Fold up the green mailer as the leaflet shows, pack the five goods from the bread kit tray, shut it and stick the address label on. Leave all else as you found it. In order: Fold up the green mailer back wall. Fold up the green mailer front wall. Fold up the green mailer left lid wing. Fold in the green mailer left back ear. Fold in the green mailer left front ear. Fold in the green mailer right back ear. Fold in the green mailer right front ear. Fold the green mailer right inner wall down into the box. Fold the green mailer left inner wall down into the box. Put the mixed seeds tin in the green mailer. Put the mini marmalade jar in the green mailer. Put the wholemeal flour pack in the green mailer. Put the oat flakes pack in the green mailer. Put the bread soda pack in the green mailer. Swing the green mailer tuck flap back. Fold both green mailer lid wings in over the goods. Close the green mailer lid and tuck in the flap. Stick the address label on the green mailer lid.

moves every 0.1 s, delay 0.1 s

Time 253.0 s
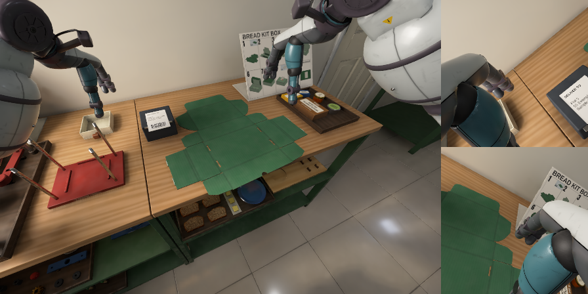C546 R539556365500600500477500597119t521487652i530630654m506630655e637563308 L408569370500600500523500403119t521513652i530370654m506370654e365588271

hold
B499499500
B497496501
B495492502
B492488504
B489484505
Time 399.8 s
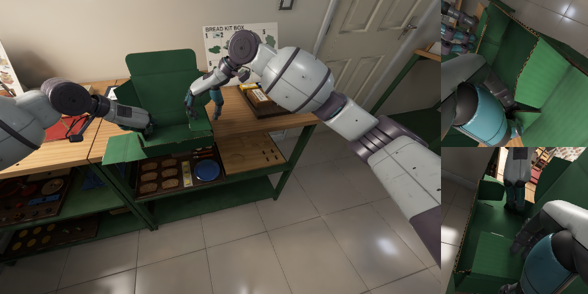C546 R484592379497600501401497512055t521521653i530595654m506597655e604577328 L424606376487585551402494484000t521451652i530434653m506433653e344561254

R500502492500518498500t500499500i500506500m500502500
R500502492499518498500t500495500i500509500m500503500 Lt504477491i499516493m500508497
R499502492499517499500t500498500i500505501m499500500
R498502492500518499500t500495500i501508500m500503500
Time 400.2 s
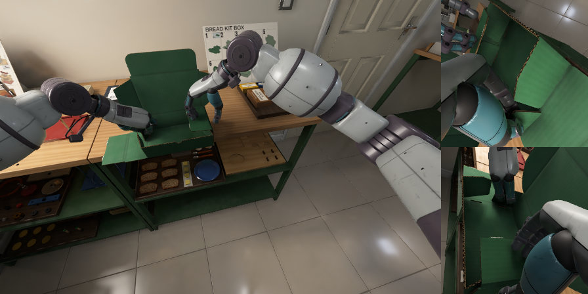C546 R484591375499600501407499536064t521517653i529603654m506600655e607577327 L424606376487585551401494484000t521451652i529434653m506433653e344561254

R497502492501518500500t500498500i501504500m500501500
R496503492501518501500t500495500i501506500m500504500
R496504493501517501500t500498500i500502500m500502500
R497504492501517501500t500495500i500505500m500505500
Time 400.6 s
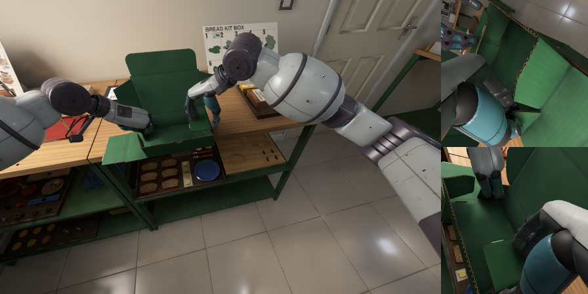C546 R483592372498600502419498558072t521513653i530608654m506603655e608578326 L425606376487585551401494484000t521451652i528434653m506433653e344561254

R496504492502516502500t500498500i500502500m500502500
R496506492503515503500t500495500i500505500m500506500
R496508492505513504500t500493500i500507500m500509500e503509494
R498509494508510506500t500490500m500513500
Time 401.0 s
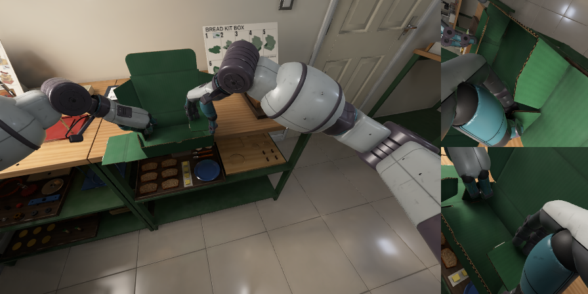C546 R482592369496600505432493573078t521510653i530611654m505606654e608581325 L425606375487585551401494484000t521451652i528434653m506433653e344561254

R498510496511507508500t500498500i500497500m501507500
R498511499511505509500t500498500i500497500m501506500
R498510500510503508500t500501500i500498500m501500500
R499508503508500506500t500501500i500498500m500496500
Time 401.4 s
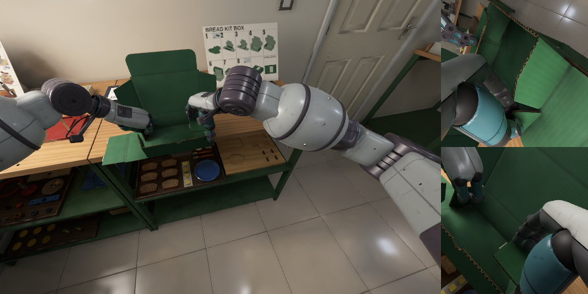C546 R481595367485597521443474578091t521504653i530613654m506617654e612588318 L425606376487585551401494484000t521451652i528434653m506433653e344561254

R498506505507497505500t501503500i500497500m499498500
R498505506505496504500t501507500i500494500m499497500
R499504505503496503500t501510500i500494500m500498500
R499503504502498501500
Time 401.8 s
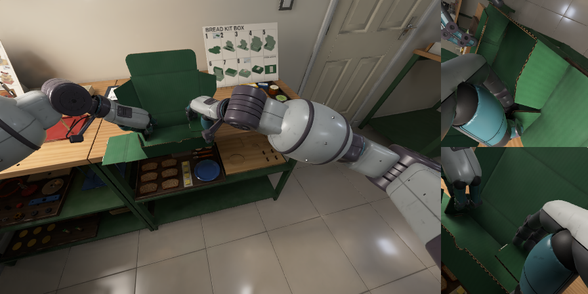C546 R480597368478593529443464574086t522506653i530610654m506614654e616591314 L425606376487585551401494484000t521451652i528434653m506433653e344561254

R499502503501499500500t500510500i500493500m500495500
Rt500509500i500493500m500495500
Rm500495500
Ri500495500m500496500
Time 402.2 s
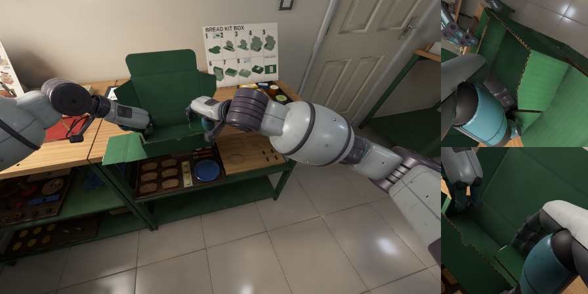C546 R480597369477593530442462572075t522512653i530605654m506610654e616591314 L425606376487585551401494484000t521451652i528434653m506433653e344561254

Rt500503500i500497500
Rm500498500
Rt500501500i500499500
hold
Rt499500500
hold
Ri500500501
Rm500501500
hold
R499502503t500500499i500500499
hold
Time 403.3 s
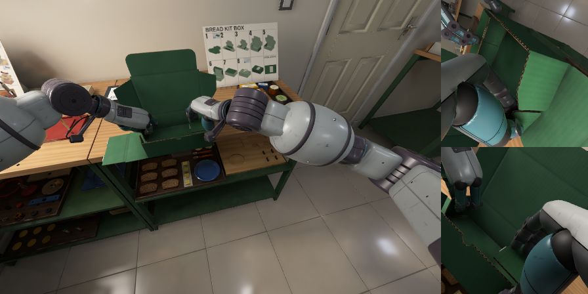C546 R480597369477593530442462572071t521513654i530602655m506606654e616591314 L425606376487585551401494484000t521451652i528434653m506433653e344561254

hold
hold
hold
hold
R499503502499500500500
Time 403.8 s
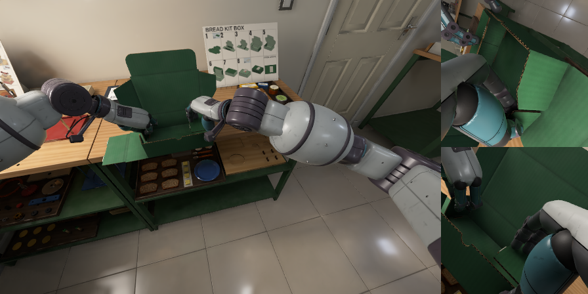C546 R480597369477593530442462572072t522512653i530602654m506607654e616591314 L425606376487585551401494484000t521451652i528434653m506433653e344561254

R500503502497499498500t500500501i500501500
R500504501496498497500i500502500m500499500
R500504501495498496500t499498500i500503500
R499506501494499496500t499499500m500497500
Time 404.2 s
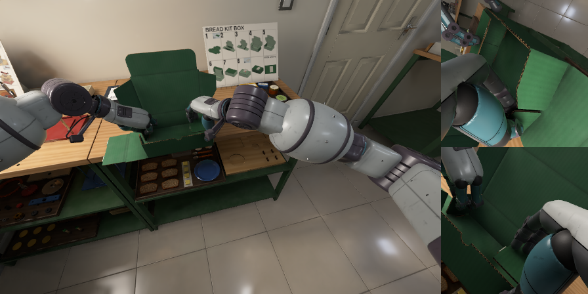C546 R480597369479594527441465573073t522512653i530603654m506607654e616590315 L425606376487585551401494484000t521451652i528434653m506433653e344561254

R499505502495499495500
R498506502496500494500t499501500i500500501m500498500
R498506501496500493500m500497500
R497506502496500493500t500503500i500497500m500499500e489491512
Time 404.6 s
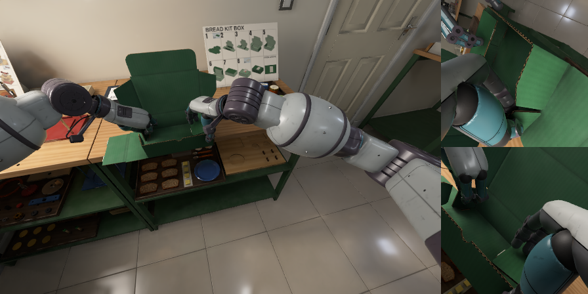C546 R480599369485597521438475574076t521510653i530605655m506607654e612588319 L425606376487585551401494484000t521451652i528434653m506433653e344561254

R498505503497500492500t500507500i500495500m500498500
R499505503497501492500t500510500i500493500m500497500
R498505503497501493500t500509500
R498505503497501493500i500496500m500496500
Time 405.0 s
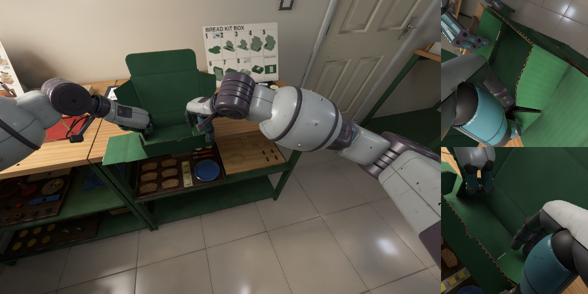C546 R480600369494598518436483575069t522514653i530601655m506606654e609585322 L425606376487585551401494484000t521451652i528434653m506433653e344561254

R498506503498501493500m500495501
R498507503498502492500t500503500m500496501
R498506503498502493500t500501500i500501500m500497500
R499506502497502493500t500497500i500504500m500499500
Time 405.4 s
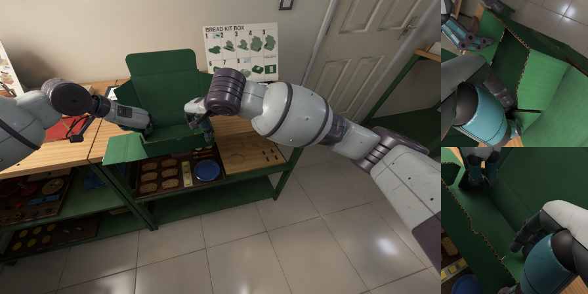C546 R480602369505599515436492577062t522517653i530597655m506603655e603583327 L424606376487585551401494484000t521451652i528434653m506433653e344561254

R500506503497503493500t500496500i500506500
R499506503497503493500t500497500i500503500m500498500
R499506503497503493500t499498500i500503500m500499500
R500506503497503493500i500501500
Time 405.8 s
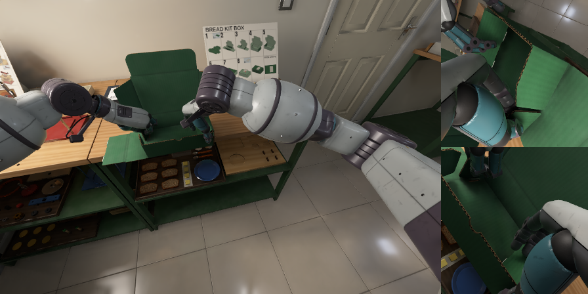C546 R480603369513598512438499579068t522514653i530602655m506603654e599582329 L425606376487585551401494484000t521451652i528434653m506433653e344561254

R500506503497504494500
R501505503497504494500
R501506503497504494500
R501505504497505494500
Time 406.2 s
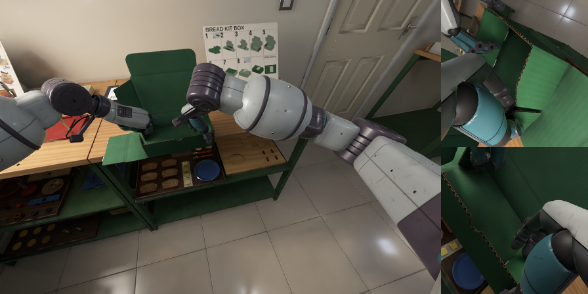C546 R481605369523597507443508582069t521513653i530603655m506603654e593581332 L425606376487585551401494484000t521451652i528434653m506433653e344561254

R501505504497505495500
R502504503497506496500
R503504503496506497500m499499500 L499510502
R503503504496506497500
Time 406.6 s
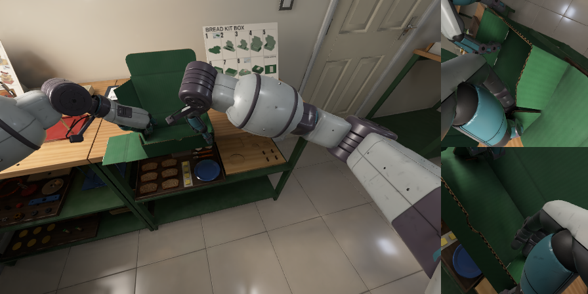C546 R482606370529596502449514585069t521513653i530603655m506603654e589580334 L425606376487585551401494484000t521451652i528434653m506433653e344561254

R503503505497507498500
R503504504498507498500
R504504503498507499500
R505505503499506499500t500501500
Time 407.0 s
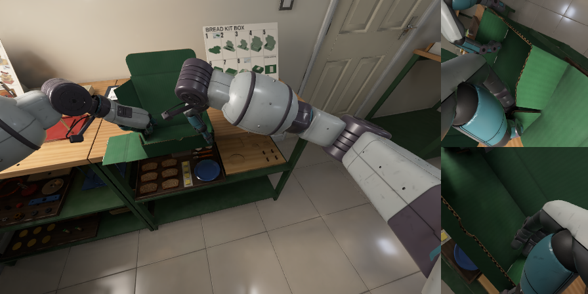C546 R482606371531595496456518588069t521513653i530603655m506603654e587580334 L425606376487585551401494484000t520451652i528434653m506433653e344561254

R506506503499505499500m498498501
R505507503
Rm497497501
hold
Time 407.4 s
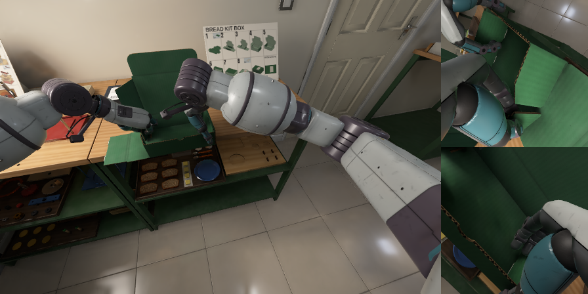C546 R483607371531595494460518590069t521514653i530603655m507603654e587581334 L425606376487585551401494484000t520451652i528435653m506433653e344561254

R503504502
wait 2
Rm497497501 L498511502
L498513502
L498515502t504475490i501514494m501508497
hold
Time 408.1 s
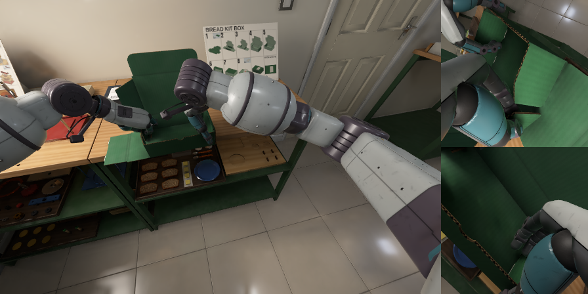C546 R483607371531595494460518590069t521514653i530603655m506603655e587581335 L425607376487585551401494484000t520451652i529435653m506433653e344562254

Rm497496500 L498516502
hold
L499516502
L499516503
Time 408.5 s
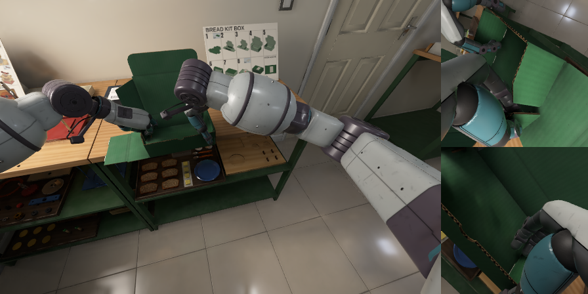C546 R483607371531595494460518590069t521514653i530603655m505603655e587581335 L425607376487585551401495484000t518451652i530435653m506432654e344562254

hold
Rm498495500
Rm498495499
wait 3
R504504503 L499516503
R505504504m498495500
R506504504
R507504504e505497500
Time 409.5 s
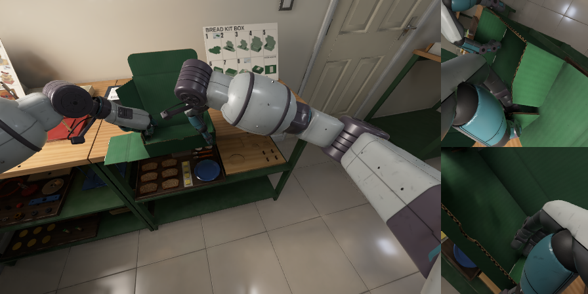C546 R483607371531595494460519590069t521514653i530603655m506603654e587581335 L425607376487585551401495484000t518451652i530435653m506432654e344562254

R508503504m498495500 L498516502
L498516502
R507503504m498494500
R507503504
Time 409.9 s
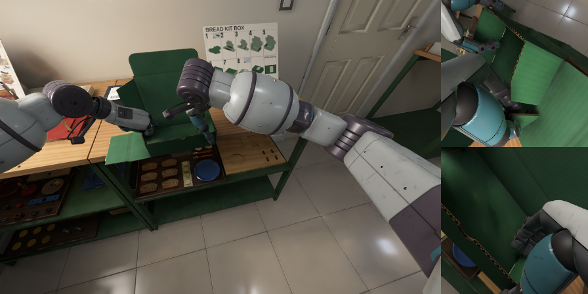C546 R485607371531595494460519590069t521514653i530603655m506603655e588580334 L425607376487585552401495484000t517451652i530435653m506431654e344562254

R508504504 L498516502
R507504504
R507504503
R507504504 L498516502
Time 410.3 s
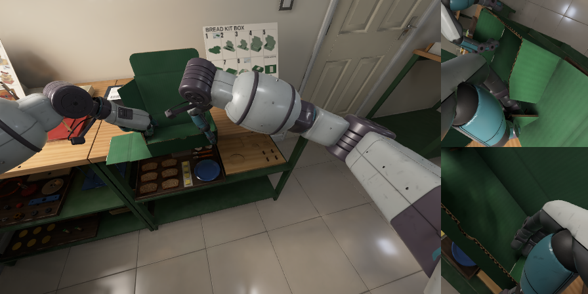C546 R486607372531595494460519590068t521514653i530603655m506602655e589580334 L425608376487585552401495484000t516451652i530436653m506431654e344562254

R508504504m497495499
R507505503
R505504503
R504503503 L498516502
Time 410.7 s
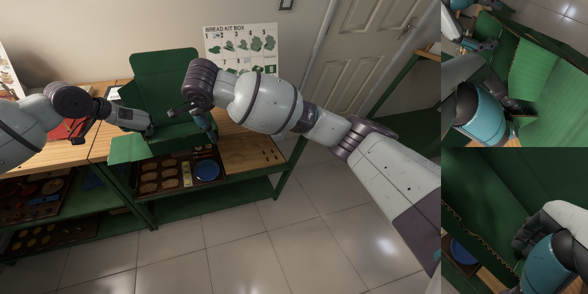C546 R487607372531595494460519590068t521514653i530603655m506602654e591580333 L425608376487585552401495484000t516451652i530436653m506431654e344562254

hold
Rm498496500
hold
L498516502
hold
Rm497496500
hold
R503503503500503500500 L498516502
R504502503499503503500
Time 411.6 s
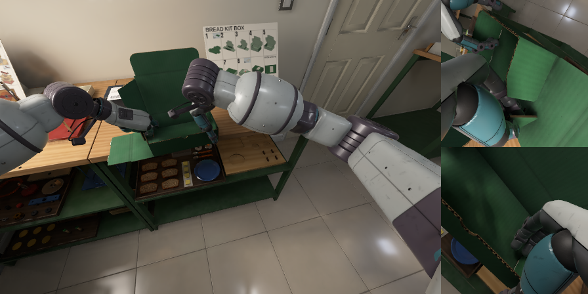C546 R487607372531595494460519590069t521514653i530603655m506603654e591580333 L425608376487585552401495484000t515451652i530436653m506431654e344563254

R504502503498503505500
R505502504498503506500
R505502503498503507500
R505503503498503507500 L498516502
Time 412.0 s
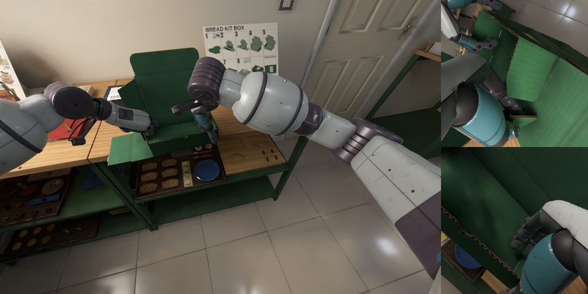C546 R487607372522597491460517590068t521514653i530603655m505602654e594582331 L425608376487585552401495484000t515451652i530436653m506431654e344563254

R505503503498503506500m498496500
R504505503498503504500
R504506503
R504507503499502501500m499496500 L498517502
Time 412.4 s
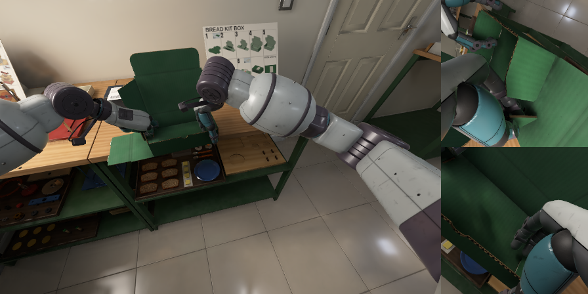C546 R488607372515598490460516590068t521514653i530603655m505602654e597583330 L425608376487585552401495484000t515451652i530436653m506431654e344563254

R503507503
R503508503
Rm498498500
R503506502
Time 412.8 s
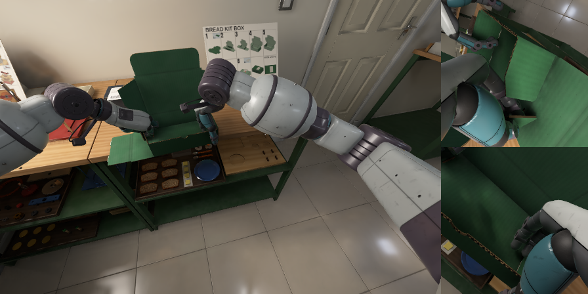C546 R488608372514598490460515590067t521514653i530603655m506600654e598584329 L425609376487585552401495484000t514451652i530436653m506431654e344563254

Rm498500500
R503505503
hold
Rm499500501
L498517503
Rm499501501
Rm498501501
Rm498501501
hold
Rm498502501 L498516502
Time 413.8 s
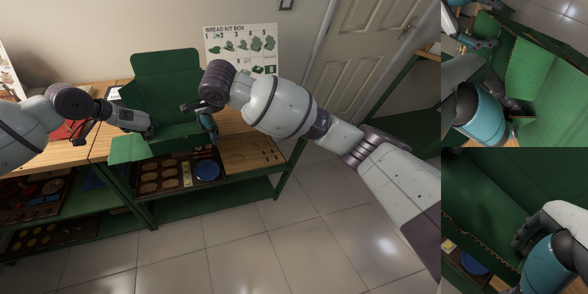C546 R488608372515598490460515590068t521514653i530603655m506602655e598584329 L425609376487585552401495484000t514451652i530437652m507431654e344563254

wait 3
R502504503499502499500t500499500m498503501
hold
R501503504497502499500t500497500i500503500m497505501
R501501506494501498500t500496500i500504500m497507500
R500498507492501497500t500498500i500502500m497506500
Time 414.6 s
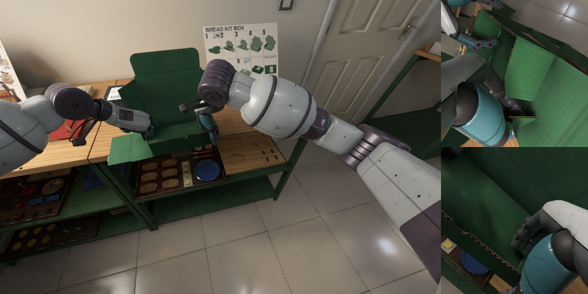C546 R488608372515598488461517590071t521512653i530604655m506604655e597584330 L425609376487585552401495484000t514451652i530437652m507431654e344563254

R500496508491501496500t500496500i500504500m498508500
R499495508490501495500i500502500m498505500
R499494509490500495500t500494500i500506500m499507500
R498494510490499496500t500497500i500502500m499503500
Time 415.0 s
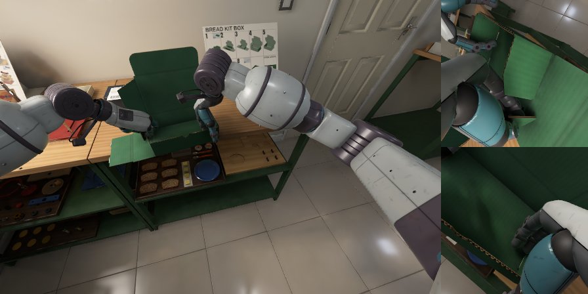C546 R488606373520595478462528588080t521509653i530607655m505611655e592582332 L425609376487585552401495484000t514451652i530437652m507431654e344563254

R498494511491499496500t500495500i500505500m499506500
R498494511491498495500m500504500
R497493511492497495500t500494500i500506500m500507499
R497494511492495496500t500496500i500503500m501504499 L499510502
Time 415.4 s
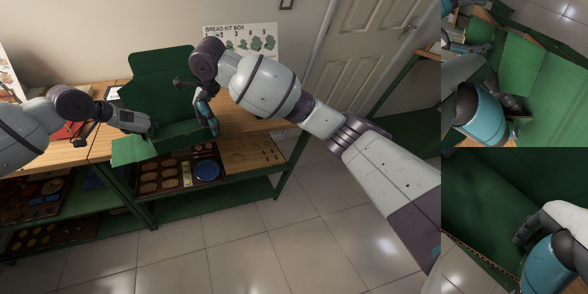C546 R488603376527590465462544581091t521503653i530613655m504617655e584577336 L425611375487585551401494484000t517452652i530438652m507431654e344563253

R497495512493495496500t500494500i500506500m500506499 L499511501
R497498513494494496500t500499500i500501500m501500500 L499512501i499509496
R496500513495494496500t500501500m500499500 L499513501
R496502512495494497500m500497501 L498514500
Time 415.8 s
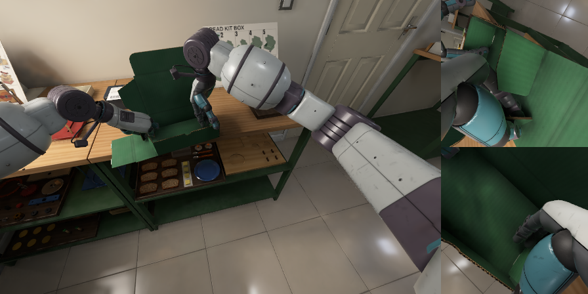C546 R487600380535584459458553574100t521498653i530617655m506621654e577574339 L425611376487585551401494484000t517453653i530439651m507432654e344564254

R496503510496495497500t500504500i500497500m500495501 L498515501
R497503508498497498500t500504500i500497500m500495501
R498503505499498499500t500504500i500497500m500495500
Ri500497500m499496500
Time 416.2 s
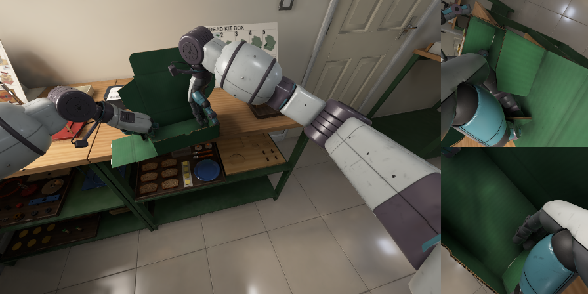C546 R486601383540581457456558568091t521503653i530614655m506615655e573572341 L425611376487585551401495484000t516453653i529439651m507432654e344564254

R500502503t500502500i500499500m499500499
R500502502500500499500t500506500i500496500m499498499
Rt500509500i500495500m500497499
R499502502t500509500i500494500m500496500
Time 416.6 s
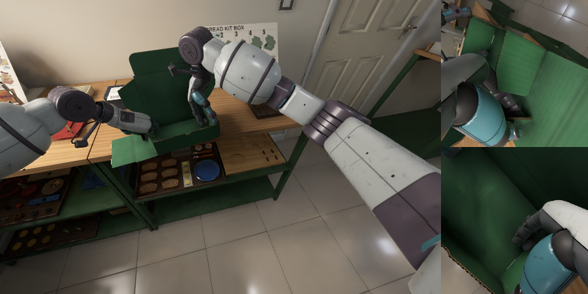C546 R486601383540581457455558568086t521506653i530612655m506613654e573572341 L425611376487585551401495484000t516453653i529439651m507432654e344564254

Rt500496500i500501500m500498501
Rm499499501
R500501503t500495500i500501500m499497501e503493502
R499501505499497499500t500497500i500501500m499499500e502487503
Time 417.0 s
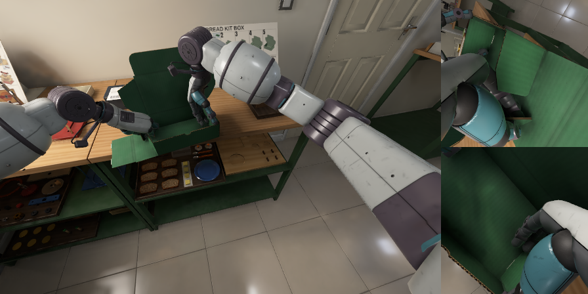C546 R486601383541581457455558568083t521507654i530610655m506611655e573572341 L425611376487585551401495484000t516453653i529439651m507432654e344564254

R498501508499495499500t500499500e499484505
R496501511499493499500e496485505
R496502512499492499500e494485505
R496501513499492499500t500501500m500499500e493485505 L498515501
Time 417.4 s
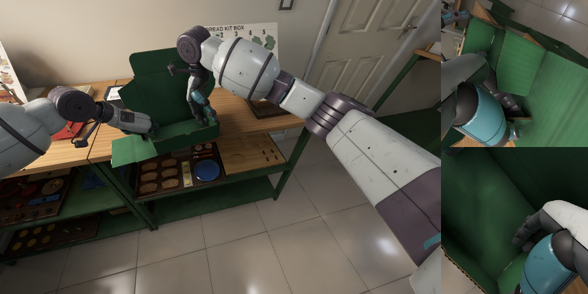C546 R485600386545580460451560563084t521506654i530610655m506610655e572565343 L425611376487585551401495484000t516453653i529439651m507432654e344564254

R497502512499493499500t500505500i500497500m500498500e494485504
R499502510499495499500t500509500i500495500m500497499e497487503
R501501508499497499500t500499500i500500499m499501500e500488503
R502502506i500502500m499502500
